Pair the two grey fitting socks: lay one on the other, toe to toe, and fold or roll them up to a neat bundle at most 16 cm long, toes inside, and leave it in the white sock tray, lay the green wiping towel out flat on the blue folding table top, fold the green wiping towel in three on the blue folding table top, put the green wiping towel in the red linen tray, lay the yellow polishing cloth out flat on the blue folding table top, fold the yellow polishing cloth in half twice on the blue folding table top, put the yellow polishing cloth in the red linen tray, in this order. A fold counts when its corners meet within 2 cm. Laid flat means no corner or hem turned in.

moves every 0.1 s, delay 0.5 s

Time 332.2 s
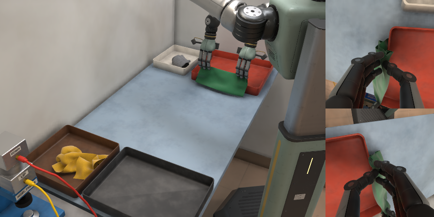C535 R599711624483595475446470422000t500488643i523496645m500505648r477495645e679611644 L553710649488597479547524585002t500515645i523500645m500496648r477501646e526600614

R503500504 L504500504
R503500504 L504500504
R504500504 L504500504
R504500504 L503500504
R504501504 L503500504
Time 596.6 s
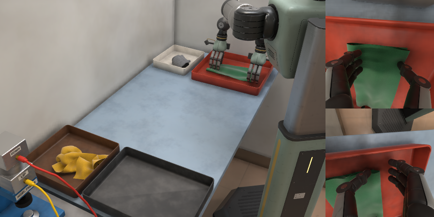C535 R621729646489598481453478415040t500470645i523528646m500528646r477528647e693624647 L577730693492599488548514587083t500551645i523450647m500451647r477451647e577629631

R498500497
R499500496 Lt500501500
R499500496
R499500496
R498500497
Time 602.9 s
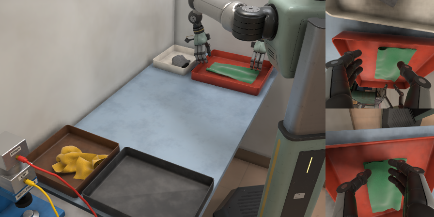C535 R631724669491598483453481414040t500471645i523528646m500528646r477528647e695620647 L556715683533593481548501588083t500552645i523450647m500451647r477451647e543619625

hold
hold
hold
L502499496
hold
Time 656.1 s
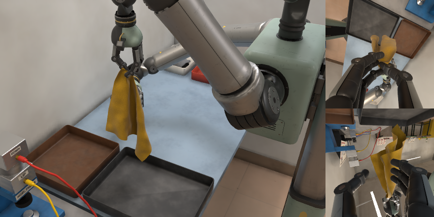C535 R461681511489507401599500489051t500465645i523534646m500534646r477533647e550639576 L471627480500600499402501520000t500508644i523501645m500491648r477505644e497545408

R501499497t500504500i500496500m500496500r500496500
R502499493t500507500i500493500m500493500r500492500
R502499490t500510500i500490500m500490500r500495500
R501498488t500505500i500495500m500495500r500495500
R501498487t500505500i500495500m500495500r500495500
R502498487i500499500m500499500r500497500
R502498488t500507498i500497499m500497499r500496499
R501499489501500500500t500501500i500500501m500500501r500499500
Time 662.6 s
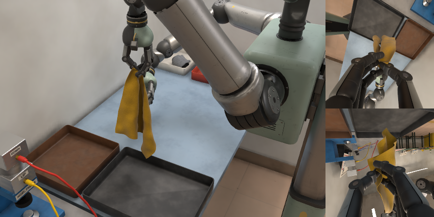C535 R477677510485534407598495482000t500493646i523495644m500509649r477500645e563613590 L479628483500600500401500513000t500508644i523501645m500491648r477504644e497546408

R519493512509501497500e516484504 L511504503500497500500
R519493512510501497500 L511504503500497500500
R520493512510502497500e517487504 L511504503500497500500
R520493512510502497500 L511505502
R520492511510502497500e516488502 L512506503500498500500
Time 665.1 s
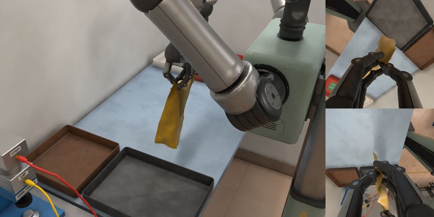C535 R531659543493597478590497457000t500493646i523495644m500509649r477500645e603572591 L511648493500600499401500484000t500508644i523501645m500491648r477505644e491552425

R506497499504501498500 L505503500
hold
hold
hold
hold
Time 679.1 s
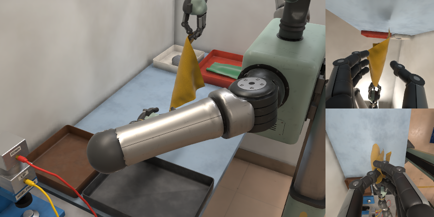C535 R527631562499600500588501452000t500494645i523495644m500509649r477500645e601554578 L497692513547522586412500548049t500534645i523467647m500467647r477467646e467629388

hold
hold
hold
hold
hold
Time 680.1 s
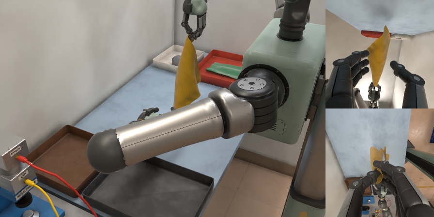C535 R527631562499600500588501452000t500494645i523495644m500509649r477500645e601554578 L497692513547522586412500548049t500534645i523467647m500467647r477467646e467629388

hold
hold
hold
hold
hold
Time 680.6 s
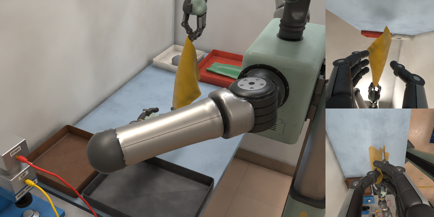C535 R527631562499600500588501452000t500494645i523495644m500509649r477500645e601554578 L497692513547522586412500548049t500534645i523467647m500467647r477467646e467629388

hold
hold
hold
hold
hold
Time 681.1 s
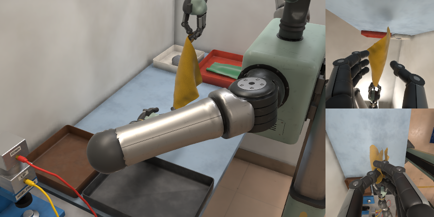C535 R527631562499600500588501452000t500494645i523495644m500509649r477500645e601554578 L497692513547522586412500548049t500534645i523467647m500467647r477467646e467629388

hold
hold
hold
hold
hold
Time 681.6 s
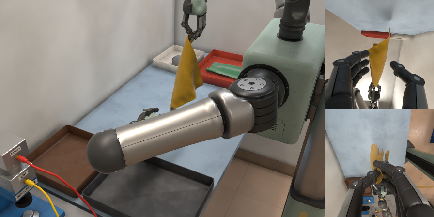C535 R527631562499600500588501452000t500494645i523495644m500509649r477500645e601554578 L497692513547522586412500548049t500534645i523467647m500467647r477467646e467629388

hold
hold
hold
hold
hold
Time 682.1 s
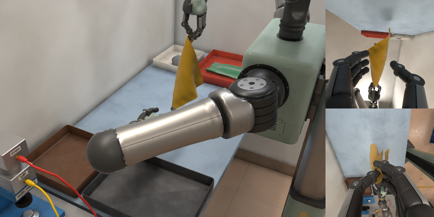C535 R527631562499600500588501452000t500494645i523495644m500509649r477500645e601554578 L497692513547522586412500548049t500534645i523467647m500467647r477467646e467629388

hold
hold
hold
hold
hold
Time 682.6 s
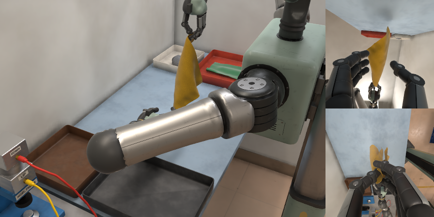C535 R527631562499600500588501452000t500494645i523495644m500509649r477500645e601554578 L497692513547522586412500548049t500534645i523467647m500467647r477467646e467629388

hold
hold
hold
hold
hold
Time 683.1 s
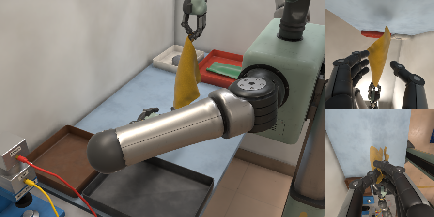C535 R527631562499600500588501452000t500494645i523495644m500509649r477500645e601554578 L497692513547522586412500548049t500534645i523467647m500467647r477467646e467629388

hold
hold
hold
hold
hold
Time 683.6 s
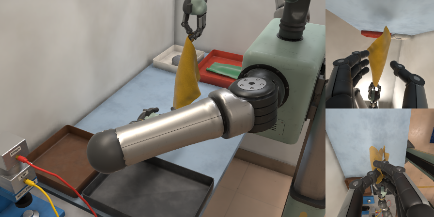C535 R527631562499600500588501452000t500494645i523495644m500509649r477500645e601554578 L497692513547522586412500548049t500534645i523467647m500467647r477467646e467629388

hold
hold
hold
hold
hold
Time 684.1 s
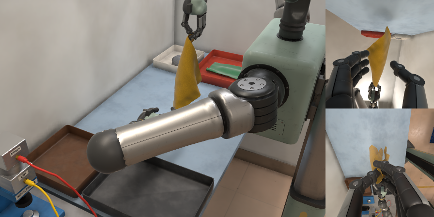C535 R527631562499600500588501452000t500494645i523495644m500509649r477500645e601554578 L497692513547522586412500548049t500534645i523467647m500467647r477467646e467629388

hold
hold
hold
hold
hold
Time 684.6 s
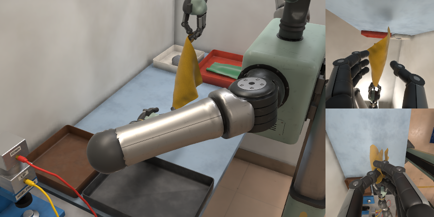C535 R527631562499600500588501452000t500494645i523495644m500509649r477500645e601554578 L497692513547522586412500548049t500534645i523467647m500467647r477467646e467629388

hold
hold
R501499500500504500500 L501500500t500498500i500502500m500502500r500501500
R500499500500507500500 L501499501501499500500t500496500i500505500m500505500r500505500
R499499500500511500500 L502499502501498500500
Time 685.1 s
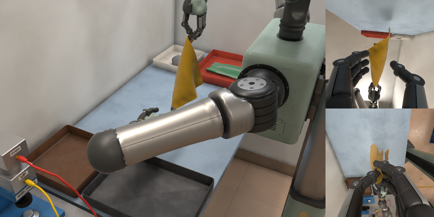C535 R527631562499600500588501452000t500494645i523495644m500509649r477500645e601554578 L497692513547522586412500548049t500534645i523467647m500467647r477467646e467629388

R499500500500514500500 L502499502500497500500t500497499i500501500m500501500r500501500
R499500500500515500500 L502499503500497500500t500492498i500503499m500503499r500503499
R499499500500516500500e498495495 L502500503501497500500t500498500i500501500m500501500r500501500
R499499500500516500500e499491491 L502500503501497500500t500495500i500503500m500503500r500503500
R499499500501515500500 L501499502501498500500t500502501i500500501m500500501r500500501
R499499500500515500500 L502498502501498500500
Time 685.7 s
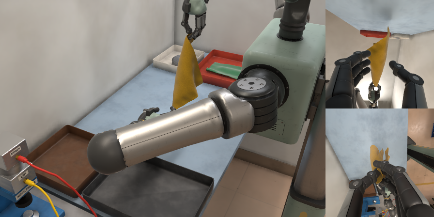C535 R526631563499600501579501439000t500494645i523495644m500509649r477500645e600555578 L498692514545521587411500546042t500531645i523471647m500471647r477471646e467630388

R499500500500515501500 L502499503501497500500i500499500
R498500500500515501500 L502499504500497500500
R499499501500515500500 L502499503500497500500
R499499501500516500500t500513494 L502499502501497500500
R499499500500516500500e495499498 L501500502501497500500
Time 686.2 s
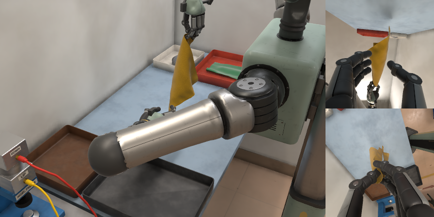C535 R525631563500600501558501418000t500494645i523495644m500510649r477500645e599553576 L498692516541520589409499541038t500528645i523472647m500472647r477472647e468632389

R499499499500515500500 L501499503501497500500
R499499500500515500500 L502499503
R499500501500516500500 L502499503500498500500
R499500500500516500500e497497496 L502499503500497500500
R499499500500515500500e499493492 L502499503501497500500e499501504
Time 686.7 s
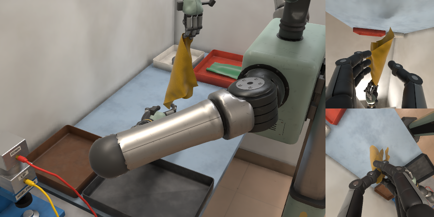C535 R524631563500600501532501405000t500495645i523495644m500510649r477500645e598554577 L498692518535519592407499536040t500529645i523472647m500472647r477472647e468634389

R499498500500515500500 L502499502501497500500
R498499500500515501500 L501499502501497500500
R499500500500515500500 L501499503501497500500
R499500500500516500500 L502499504501497500500
R498499500500516500500 L503499503500497500500
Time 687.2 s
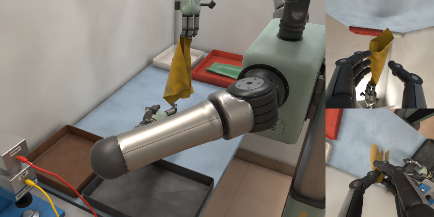C535 R523631564500600501503501400000t500495645i523495644m500510650r477500645e597552575 L499692520531518593405499532040t500529645i523472647m500472647r477472647e468635390

R498499500500515500500e495499499 L503499502500498500500
R498499500500515500500 L502498502501498500500
R498499500500515501500 L502499502501497500500
R498499501500515501500 L502499502501497500500
R499499501500516500500e496497495 L502499503501497500500
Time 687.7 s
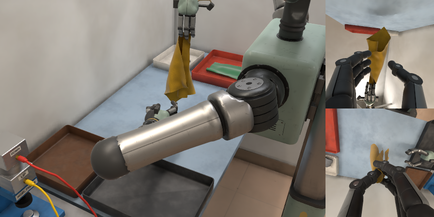C535 R521631564501600501474501404000t500495645i523495644m500510650r477500645e595553576 L499692521526517595404499526040t500529645i523472647m500472647r477472647e468637391

R499500501500516500500e497493491 L502500503501497500500
R499499500500515500500 L502499502501497500500
R499498500500515500500 L501499502500497500500
R499499500500515500500 L501499502500497500500
R499500501500516500500 L502499503501498500500
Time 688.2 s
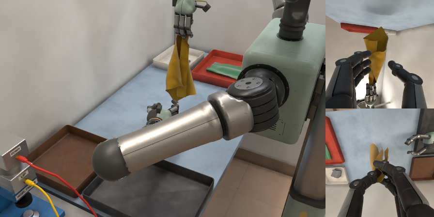C535 R519631565501600501444501417000t500495645i523495644m500510650r477500645e594553576 L500692523521515597402499521040t500529645i523472647m500472647r477472647e469639392

R499500501500516500500 L502499503501498500500
R499499500500515501500 L501499503501497500500
R499499500500515501500 L502499502501497500500
R499499500500515500500e495499498 L502499502500497500500
R499499500500515500500 L502499503500497500500
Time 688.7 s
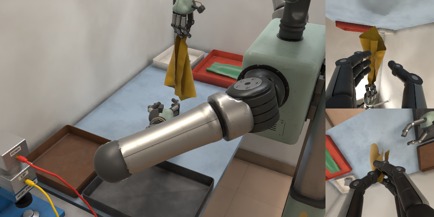C535 R518631565501600500424501435000t500496645i523495644m500510650r477500644e593553575 L500691525516514598401499517040t500529645i523472647m500472647r477472647e469641393

R499499500501516500500e496496495 L502499503501497500500
R499500500500516500500e497494493 L502500502501498500500
R499499500500515500500 L502499502501498500500
R499499500500515500500 L502499502501497500500
R499499500500515500500 L503499503501497500500
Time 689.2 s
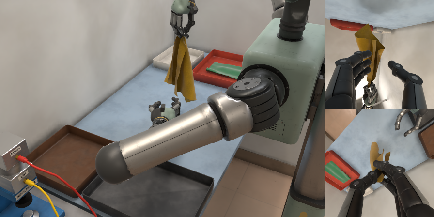C535 R517631565501600500409501459000t500496645i523495644m500511650r477500644e592553575 L500691527511513598401499511040t500529645i523472647m500472647r477472647e469643394

R499500500500515500500 L502499503500497500500
R499500500500516501500 L502499503500497500500
R499499500500516501500 L502500502501497500500
R499499500500515500500e496500498 L502500502501498500500
R500499500500512500500 L501499502501498500500
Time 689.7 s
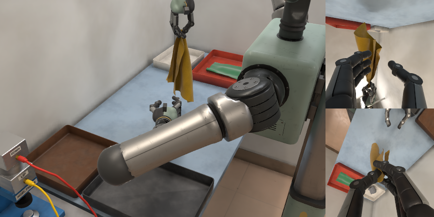C535 R516631566501600500401501487000t500496645i523495644m500511650r477500644e591552574 L501691528507512599400499507040t500529645i523472647m500472647r477472647e470647396

R500499499500508500500e497497496 L501499501
R500499499500504500500 L502500500500499500500
L501499500
hold
hold
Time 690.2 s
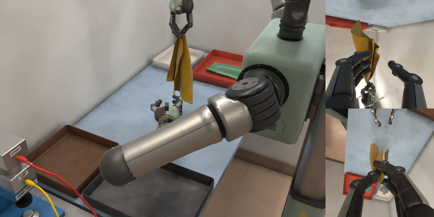C535 R515631566500600500401501515000t500496645i523495644m500511650r477500644e590553575 L501691530502511599400499502040t500529645i523472647m500472647r477472647e471649397

hold
hold
hold
hold
hold
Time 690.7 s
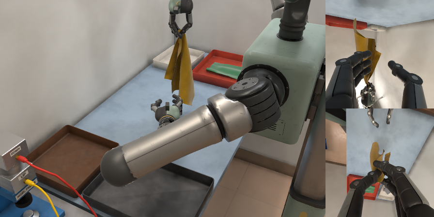C535 R514631566501600500402501519000t500496645i523495644m500511650r477500644e590552574 L501691530501511599400499501040t500529645i523472647m500472647r477472647e471650398

hold
hold
hold
hold
hold
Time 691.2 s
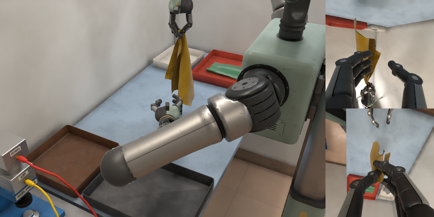C535 R515631566501600500402501519000t500496645i523495644m500511650r477500644e590552574 L501691530501511599400499501040t500529645i523472647m500472647r477472647e471650398

hold
hold
hold
hold
hold
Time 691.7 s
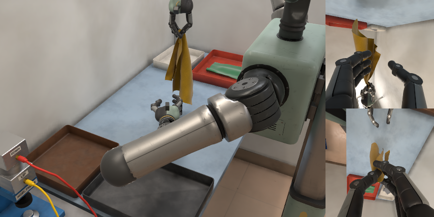C535 R515631566501600500402501519000t500496645i523495644m500511650r477500644e590552574 L501691530501511599400499501040t500529645i523472647m500472647r477472647e471650398

hold
hold
hold
hold
hold
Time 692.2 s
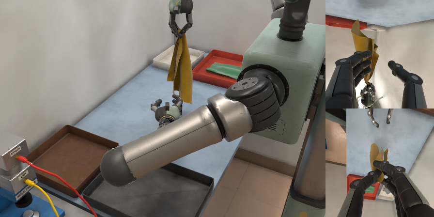C535 R514631566501600500402501519000t500496645i523495644m500511650r477500644e590552574 L501691530501511599400499501040t500529645i523472647m500472647r477472647e471650398

hold
hold
hold
hold
hold
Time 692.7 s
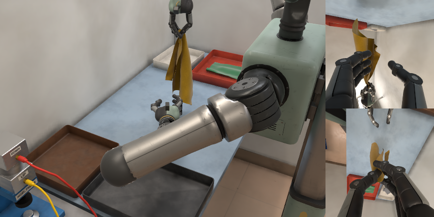C535 R514631566501600500402501519000t500496645i523495644m500511650r477500644e590552574 L501691530501511599400499501040t500529645i523472647m500472647r477472647e471650398

hold
hold
hold
R502499499500498500500 L500498500499501500500t500499500i500501500m500502500r500501500
R502499499500495500500 L500497501499502500500t500495499i500503499m500503499r500503499
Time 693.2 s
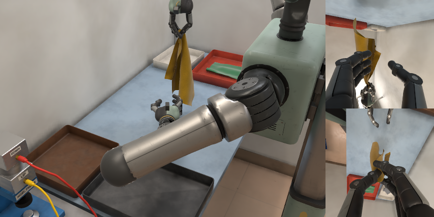C535 R514631566501600500402501519000t500496645i523495644m500511650r477500644e590552574 L501691530501511599400499501040t500529645i523472647m500472647r477472647e471650398

R501499500500492500500 L499495502499502500500t500499500i500502500m500502500r500502500
R501500500501490500500 L499493502498503500500
R502500499501489500500 L499492503497504501500
R502499499500488500500 L499493503497504501500
R501499499500488500500 L499493504497504500500
R501499499500489500500 L498494504497504500500
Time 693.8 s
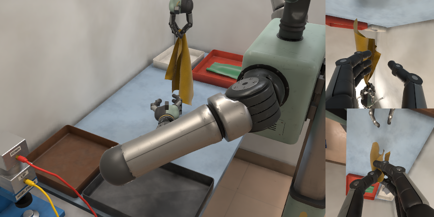C535 R515631566501600500401501514000t500496645i523495644m500511650r477500644e590552574 L501691531503512599400499503036t500527645i523473646m500473647r477473647e470648398

R502499499500489500500e500497496 L498494504498504501500
R502499499500488500500 L499493504498504501500e495486506
R502499499500489500500 L500493504497504500500
R501499499500489500500 L499493504497504500500
R501499500500489500500 L498494504498504501500
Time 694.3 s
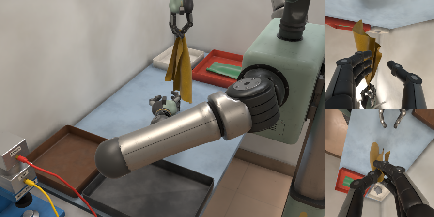C535 R515631566501600500400501490000t500496645i523495644m500511650r477500644e590552573 L500687533510517598401499510036t500528645i523474647m500474647r477474647e468641399

R501499500500488500500 L498493504498504501500
R501499499500488500500 L499493504497503500500
R502499499500489500500 L499493504497503500500
R502499499500489500500 L499493504497504501500
R501499499500489500500 L499493504498504501500
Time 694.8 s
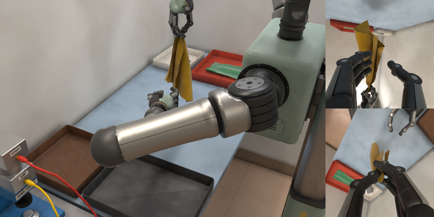C535 R515631566501600500404501471000t500496645i523495644m500511650r477500644e591550572 L499684535517521596401499517036t500528645i523474647m500474647r477474647e466635401

R501499499500489500500 L500493504498504500500
R501499499500489500500e500497496 L499492504497504500500
R502499499500488500500 L499492504497504500500
R502499499500488500500 L499493503498504501500
R502499499500491500500 L500495502498503501500
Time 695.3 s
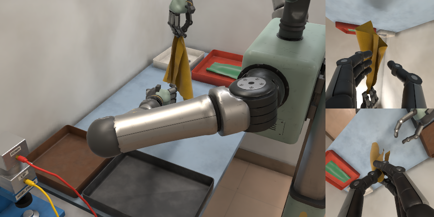C535 R515631566501600500413501451000t500496645i523495644m500511650r477500644e591550571 L498681537523526594403499524036t500528645i523474647m500474647r477474647e464629403

R501499499500494501500 L500496502
L501498501499501500500
R501499499500499500500
hold
R501500499
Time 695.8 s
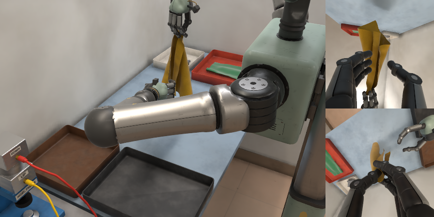C535 R516631566501600500425501433000t500496645i523495644m500511650r477499644e591548570 L497678540529530591405499531036t500528645i523474647m500474647r477474647e463624406

hold
hold
hold
hold
hold
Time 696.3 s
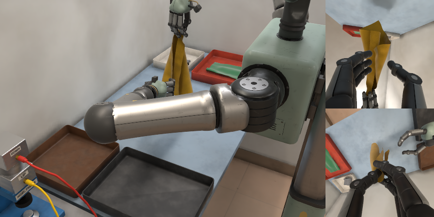C535 R516631566501600500428501430000t500497645i523495644m500511650r477499644e592549570 L497677540530532590405500532036t500528645i523474647m500474647r477474647e463623407

hold
hold
hold
hold
hold
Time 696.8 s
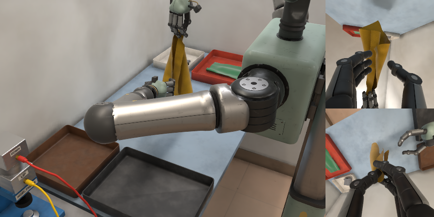C535 R516631566501600500428501431000t500497645i523495644m500511650r477499644e592549570 L497677540530532590405500532036t500528645i523474647m500474647r477474647e463623407

hold
hold
hold
hold
hold
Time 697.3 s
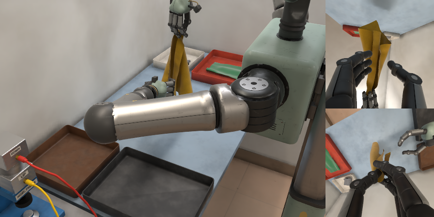C535 R516631566501600500428501431000t500497645i523495644m500511650r477499644e592549570 L497677540530532590405500532036t500528645i523474647m500474647r477474647e463623407

L501500502t500499500i500501500m500502500r500501500
L502500505t500496500i500504500m500505500r500505500
L504501507t500498500i500501500m500502500r500502500
L505503509t500494498i500503499m500503499r500504499
L505503510t500498500i500502500m500502500r500502500
L505502511t500497500m500502500
L504502510t500495499i500503499m500504499r500503499e500501514
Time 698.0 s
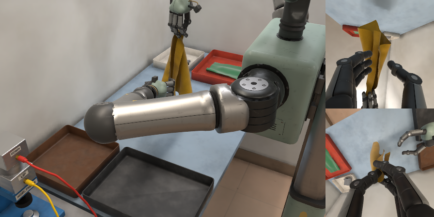C535 R516631566501600500428501431000t500497645i523495644m500511650r477499644e592549570 L497677541530532590405500532034t500527645i523475647m500475647r477475647e463623408

L505503510t500500501i500501500m500501500r500501500
L504502510i500501500
L505502510
L504502509
L505503509
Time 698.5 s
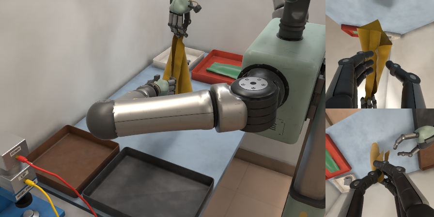C535 R516631566501600500428501431000t500497645i523495644m500511650r477499644e592549570 L500679547531531590405500532026t500522644i523478646m500479647r477478647e463625414

L504503510
L504502510
L504502510
L504503509
L503503507
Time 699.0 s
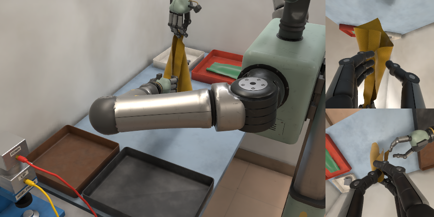C535 R516631566501600500428501431000t500497645i523495644m500511650r477499644e592549570 L502681553530532590405500532026t500523645i523479646m500479647r477479647e464627420

L503501505
L502500502
hold
hold
hold
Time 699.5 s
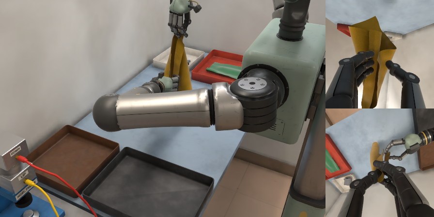C535 R516631567501600500428501431000t500497645i523495644m500511650r477499644e592549570 L503683558530532590405500532026t500523645i523479646m500479647r477479647e465629426

L501499499
hold
hold
L501499498
hold
